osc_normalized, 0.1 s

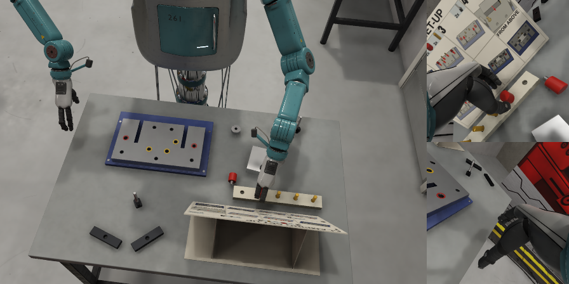R 349 -389 118, 0 0 -100, 100 0 0, 96, tips 15 -12 123, 21 106 124, 4 106 125. L 578 265 69, 0 0 -100, -97 25 0, 47, tips 15 -16 124, 21 -77 125, 4 -78 125. Base. Camera 1126 83 1180, -54 1 -84, -3 100 4

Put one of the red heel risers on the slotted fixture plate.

[0.000, 0.000, 0.000, 0.000, 0.000, 0.000, -1.00, 0.000, 0.000, 0.000, 0.000, 0.000, 0.000, 0.000, 0.000, 0.000, 0.000, 0.000, -0.013, 0.000, 0.000, 0.000, 0.03, 0.000, 0.000, 0.000, 0.000, 0.000, 0.000, 0.000, 0.000, 0.000, 0.000, 0.000, 0.000]
